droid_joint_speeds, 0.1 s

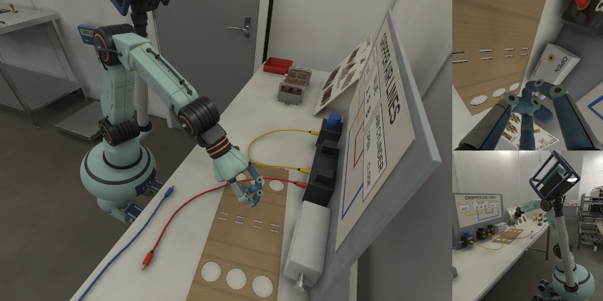R joints 20 3 94 16 29 -16, 601 -179 115, 65 -16 -75, 73 -16 67, 11, tips 0 28 102, 6 1 143, -6 2 143. Torso joints 36. Base. Camera 678 -542 618, -29 68 -67, 92 40 1

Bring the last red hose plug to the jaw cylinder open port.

[-0.02, 0.01, -0.01, -0.03, -0.01, 0.03, 1.00, 0.000, -0.001, -0.020, 0.000, 0.000, 0.000, 0.000, 0.000, 0.000, 0.000, 0.000, 0.000, 0.00]
